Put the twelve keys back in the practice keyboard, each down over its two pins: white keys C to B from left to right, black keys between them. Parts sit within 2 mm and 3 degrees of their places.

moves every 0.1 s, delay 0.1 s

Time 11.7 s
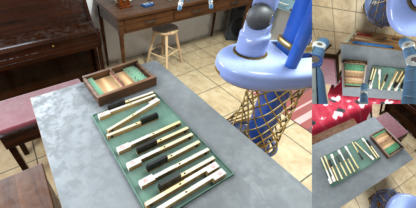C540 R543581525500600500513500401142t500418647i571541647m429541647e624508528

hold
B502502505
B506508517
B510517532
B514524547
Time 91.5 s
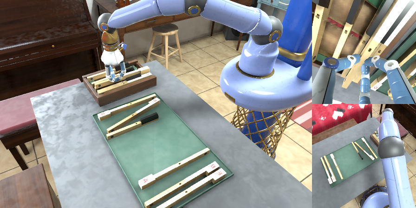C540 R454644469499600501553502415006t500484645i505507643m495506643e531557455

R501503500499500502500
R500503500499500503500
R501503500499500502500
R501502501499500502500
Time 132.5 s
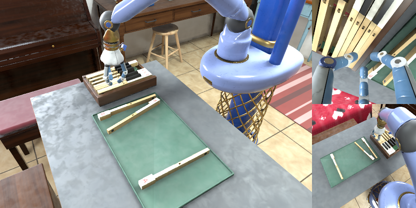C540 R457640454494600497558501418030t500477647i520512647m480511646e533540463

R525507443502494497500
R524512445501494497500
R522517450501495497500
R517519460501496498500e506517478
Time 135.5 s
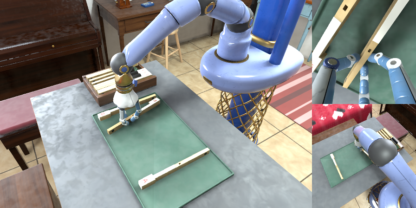C540 R472659420500600500567500426018t500481647i514508647m487508647e536553446

Rm505496500
Rm506496499
Rt500506497i492496496m508494495
Rt500519490i477487485m522486483
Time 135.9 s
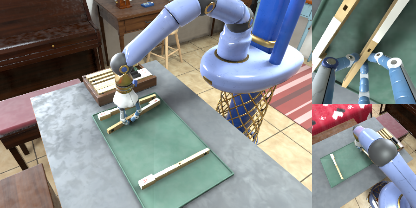C540 R472659420500600500567500426015t500481647i515508647m491506648e536553446

R500497500t500530481i466481471m532480468
R500493500t500533478i470481472m530478467
R500488500t500532479i470481471m531479466
R500483500t500531480
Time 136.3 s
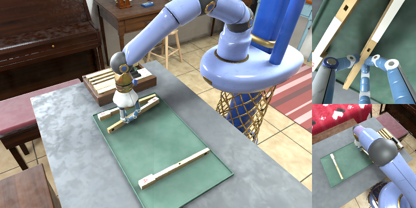C540 R472657420500600500567500425005t500484645i507506643m497506644e536552446

R500476500501500499500t500530480
R500470501
R500468501e508487503
R501468500
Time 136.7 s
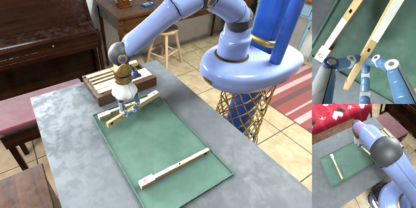C540 R472646420501600501567500425005t500484645i507506643m497506644e539546448

R501475499
R500484500501500499500
hold
R500498500
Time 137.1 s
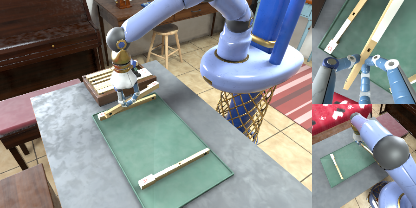C540 R472636420501600501567500425005t500484645i507506643m497506644e540544449

hold
hold
R497500507
R493500516500501500500
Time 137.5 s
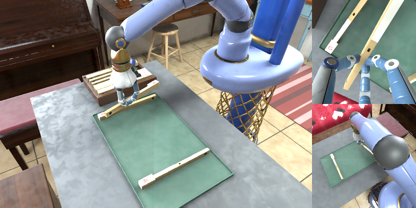C540 R471636421502600501567500426005t500484645i507506643m497506644e540544449

R488499530500503501500
R483499542501505502500
R479499553501506501500e490495517
R477500560501506501500e487497519
